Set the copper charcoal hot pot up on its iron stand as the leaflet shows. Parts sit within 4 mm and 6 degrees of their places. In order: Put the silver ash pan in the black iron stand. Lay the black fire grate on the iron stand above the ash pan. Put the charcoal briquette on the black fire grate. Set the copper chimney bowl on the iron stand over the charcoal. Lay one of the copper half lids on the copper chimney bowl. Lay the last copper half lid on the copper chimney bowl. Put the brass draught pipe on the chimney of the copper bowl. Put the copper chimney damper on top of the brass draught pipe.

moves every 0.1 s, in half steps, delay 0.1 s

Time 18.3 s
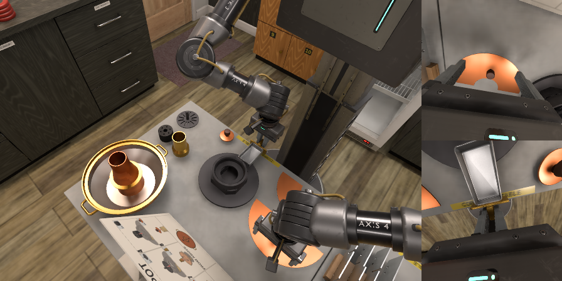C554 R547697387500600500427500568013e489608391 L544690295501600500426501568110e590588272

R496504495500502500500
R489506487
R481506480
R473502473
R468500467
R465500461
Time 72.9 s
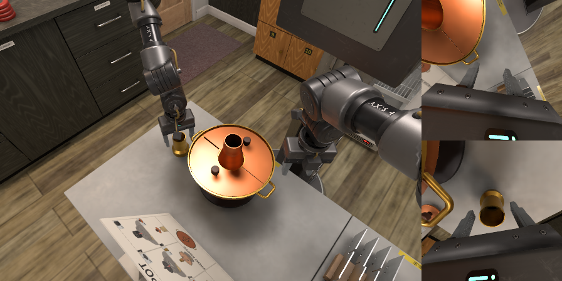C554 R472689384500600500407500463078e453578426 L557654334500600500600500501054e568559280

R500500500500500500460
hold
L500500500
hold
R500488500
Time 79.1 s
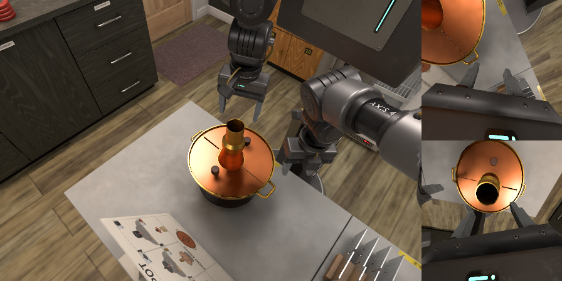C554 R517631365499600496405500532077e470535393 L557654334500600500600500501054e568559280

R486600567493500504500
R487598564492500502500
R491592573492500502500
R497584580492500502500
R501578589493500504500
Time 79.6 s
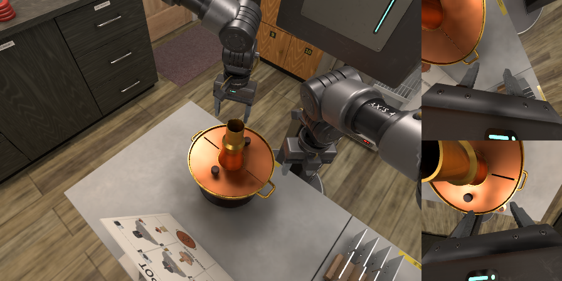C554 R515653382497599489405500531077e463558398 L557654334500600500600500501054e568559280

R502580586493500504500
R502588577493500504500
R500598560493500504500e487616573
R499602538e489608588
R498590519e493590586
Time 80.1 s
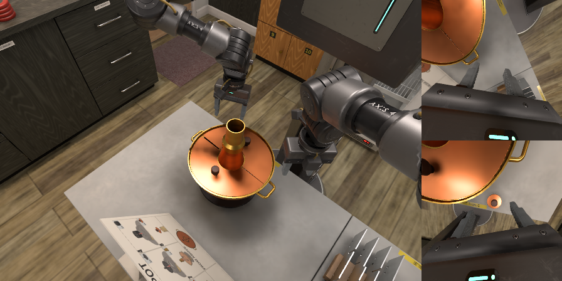C554 R515675398494599484405500531077e460584412 L557654334500600500600500501054e568559280

R497572508e497566571
R499546503
R500530500
R502518499
hold
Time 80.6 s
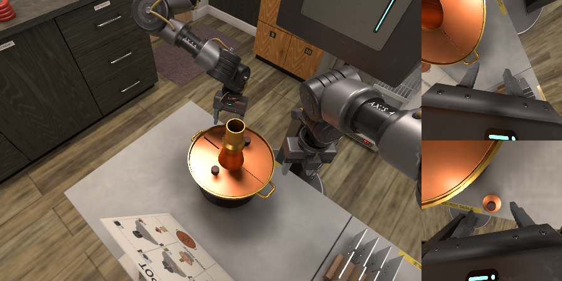C554 R515687400494599484405499532077e460594423 L557654334500600500600500501054e568559280

R502502499
hold
hold
R501516497500500500476
R501532497
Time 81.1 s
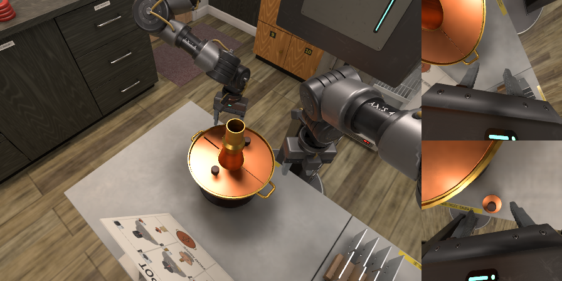C554 R515688399494599484405500532077e461595423 L557654334500600500600500501054e568559280

R499544498
R499544498
R500540500
R500530500
R500518500
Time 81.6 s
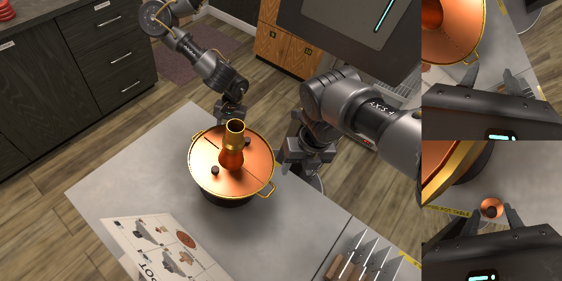C554 R515697399494599484405499532053e462602429 L557654334500600500600500501054e568559280

hold
hold
hold
R500500500500500500460
R500500500500500500460
R500500500500500500462
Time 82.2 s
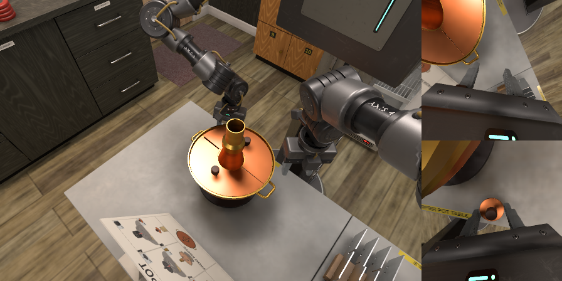C554 R515698399494599484405500531042e462602430 L557654334500600500600500501054e568559280

hold
hold
hold
R500490500
R500472500
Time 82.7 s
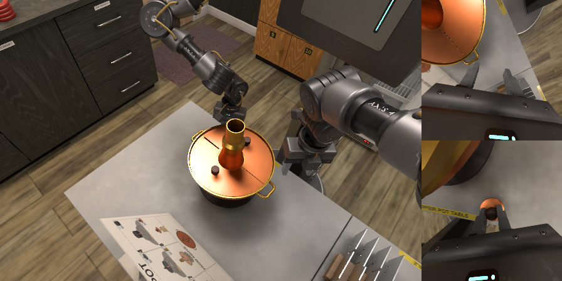C554 R515698399494599484405500532022e462602430 L557654334500600500600500501054e568559280

R502456499
R503454501
R503464501
R501480502500500500500
hold
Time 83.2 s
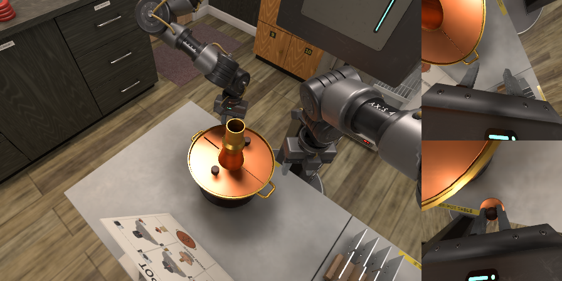C554 R515689399494598484405500531022e461597426 L557654334500600500600500501054e568559280

hold
hold
R496476500e494478483
R489450501e487454473
R472420498
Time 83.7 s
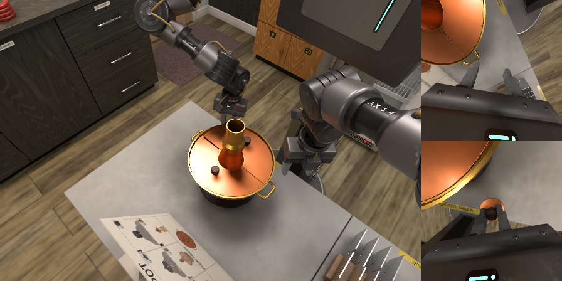C554 R514685399494598483405500532022e460594424 L557654334500600500600500501054e568559280

R458408496
R446402489
R443402479
R456404459
R471402441e497384462
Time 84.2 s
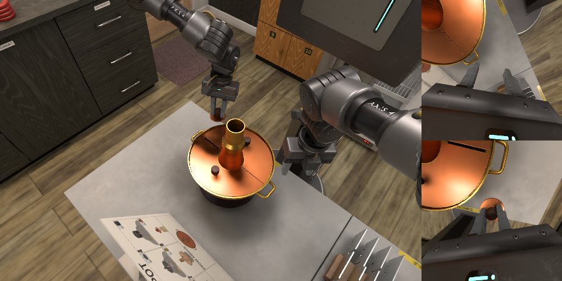C554 R503663395495598483405500532022e453570423 L556654334500600500600500501054e568559280

R492406428
R501406424
R510402429
R513400436
R519396439
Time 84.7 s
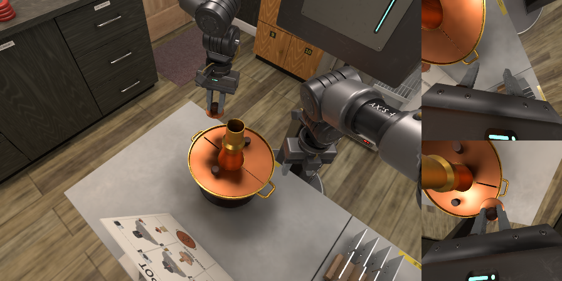C554 R503640379494598484405500532022e457545411 L557654333500600500600500501054e568559280

R525398441e541396465
R534404437e545400465
R540416431
R540440423
R538464419
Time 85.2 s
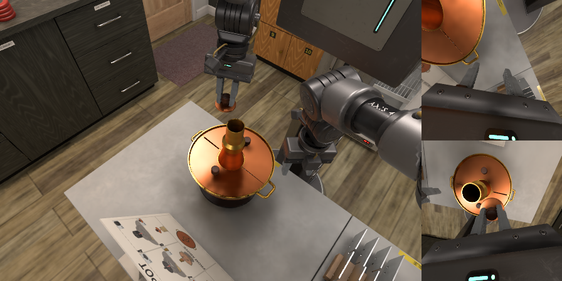C554 R511619363494598484405500532022e468524401 L557654334500600500600500501054e568559280

R529490432
R519506453
R510516475
R505516491
R503512501
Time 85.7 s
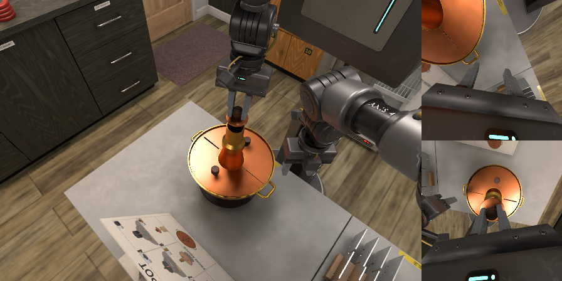C554 R515620353494599484405500532022e473525393 L557654333500600500600500501054e568559280

hold
hold
hold
R498510501
R496520502
R496526502
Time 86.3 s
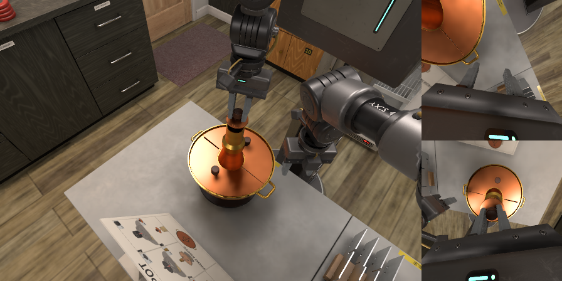C554 R515622353494598484405500532022e472528393 L557654334500600500600500501054e568559280

R498524501
R500520500
R500516500
hold
hold
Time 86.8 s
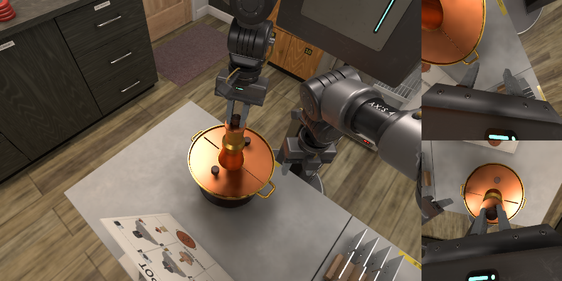C554 R515626353494598483405500532022e472531392 L557654334500600500600500501054e568559280

hold
R500504500500500500532
hold
hold
hold
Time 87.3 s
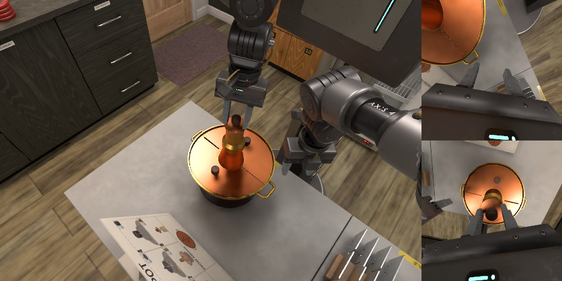C554 R515627353494598483405500532054e472532391 L557654334500600500600500501054e568559280

hold
hold
R501488502
R501470502
R497450504
R490438507e499444530
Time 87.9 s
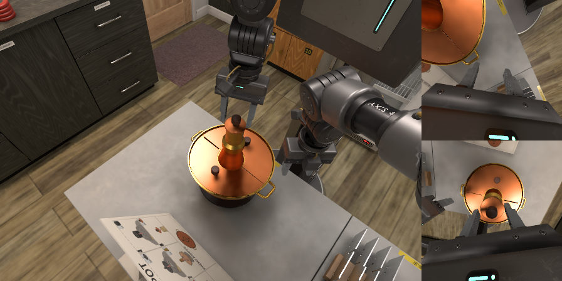C554 R515622353494598483405500532054e472528393 L557654334500600500600500501054e568559280

R477444520
R457462534
R442482546
R434494552
R440498550
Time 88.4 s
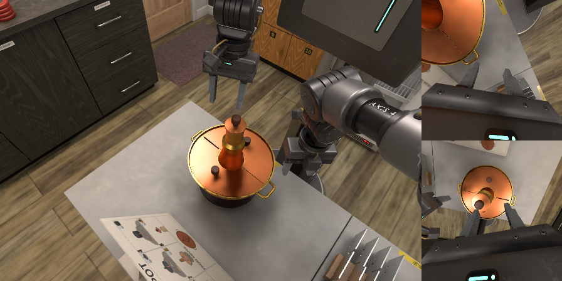C554 R505614361494598483405500531054e465522407 L557654334500600500600500501054e568559280

R451498542
R469496528
R485498514
hold
R499500498
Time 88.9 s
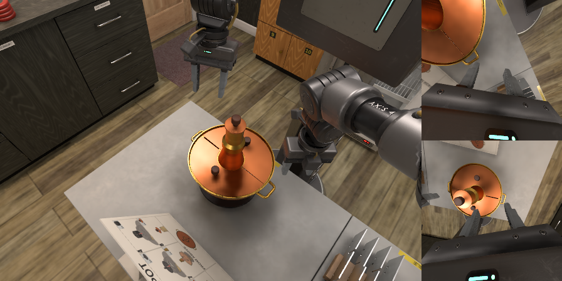C554 R498614368494598483405500531054e460522417 L557654334500600500600500501054e568559280

hold
hold
hold
hold
hold
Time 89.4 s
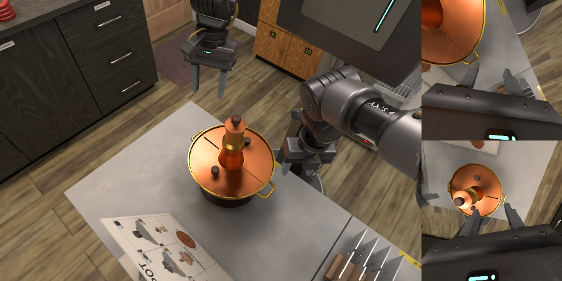C554 R497614367494598483405500532054e460522417 L557654334500600500600500501054e568559280

hold
hold
hold
hold
hold
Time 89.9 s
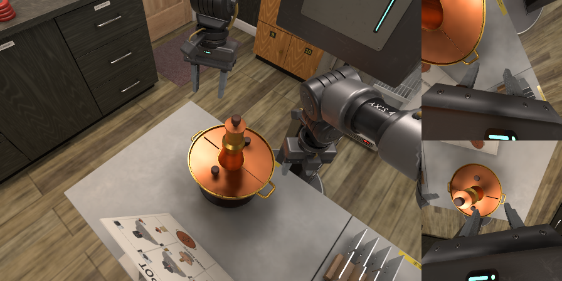C554 R497614367494598483405500532054e460522417 L557654334500600500600500501054e568559280

done
